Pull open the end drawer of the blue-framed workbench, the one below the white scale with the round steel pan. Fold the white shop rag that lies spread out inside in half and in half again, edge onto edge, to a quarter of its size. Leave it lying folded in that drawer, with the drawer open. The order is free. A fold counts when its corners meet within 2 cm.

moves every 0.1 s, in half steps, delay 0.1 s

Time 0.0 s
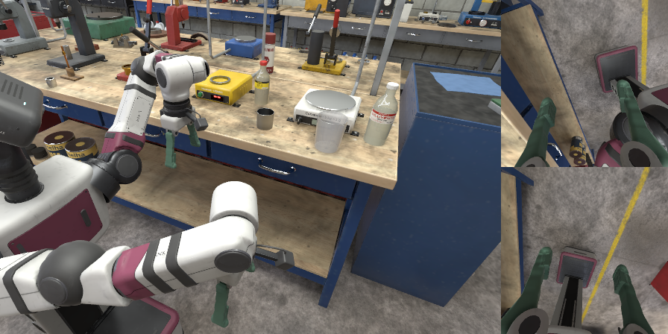C537 R496630320500600500459500409100e440594307 L457612407500600500459500409100e425571456

hold
R500498500 L500498500
R500492500e500492500 L500492500e500492500
R500482500e501488499 L500484500e500484500
R500476500e501478499 L499476499e501476501
R499470499e500470500 L499468499e500468500
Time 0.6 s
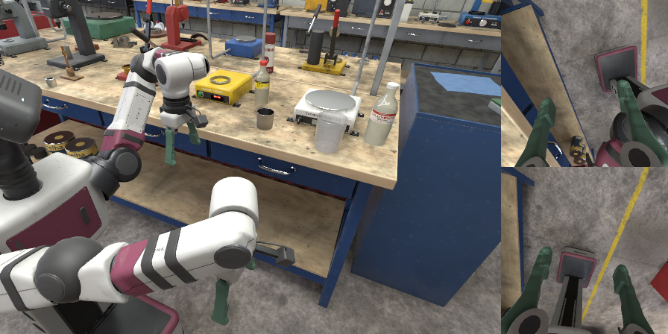C537 R496626320500600500459500409100e440590307 L457608407500600500459500409100e425568456

R500462500e499458501 L500460500e499462499
R500454500e496446504 L500454500e499458499
R500448500e493436507 L499448501e496452496
R500448500e494440506 L499450501e496452496
R500450500e497450503 L499454499e499454499
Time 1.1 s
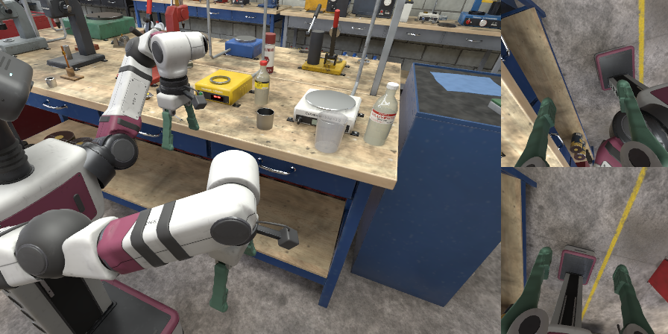C537 R496615320500600500459500409100e439579308 L457597408500600500459500409100e424558456

R500452500e499452501 L501454499e499456499
R501456499e500456500 L500456500e500456500
R501458499e501460499 L500458500e500458500
R500458500e500460500 L500458500e500458500
R500456500e499456501 L500456500e499458499
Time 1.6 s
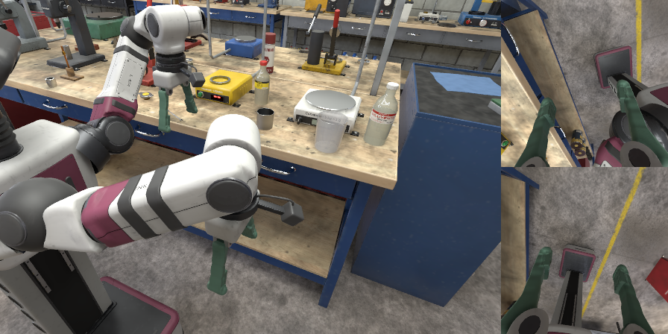C537 R496601320500600500459500409100e439563308 L457583407500600500459500409100e424543455

R500454500e499454501 L500456500e499456499
R500454500e499454501 L499454499e499456499
R500458500e501460499 L499458499e501458501
R500458500e501460499 L500458500e501458501
R500456500e500456500 L500456500e500458500
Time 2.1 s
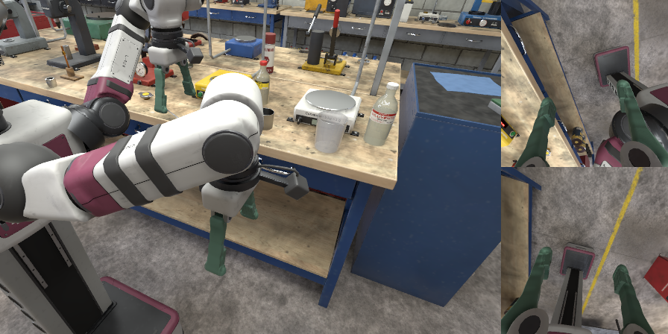C537 R495589320500600500459500409100e439551308 L457571407500600500459500409100e424531456

R500454500e499454501 L500454500e499456499
R500454500e499456501 L500456500e499456499
R500456500e500456500 L500456500e500456500
R500458500e500458500 L500456500e500458500
R500458500e500458500 L500458500e500458500
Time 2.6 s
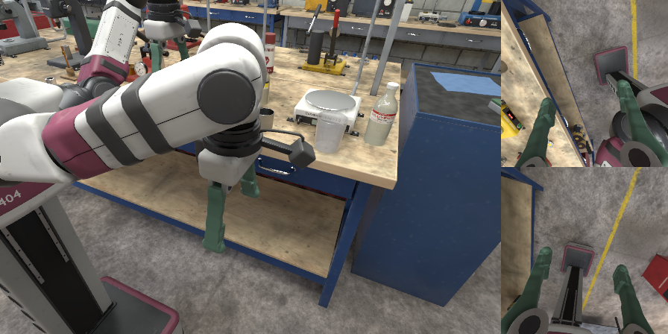C537 R495578320500600500459500409100e439541308 L457560407500600500459500409100e424521455

R500456500e500456500 L500456500e499458499
R500456500e500458500 L499458499e500458500
R500458500e501460499 L499458499e500458500
R500456500e500458500 L500456500e500458500
R501456499e500456500 L500456500e500458500
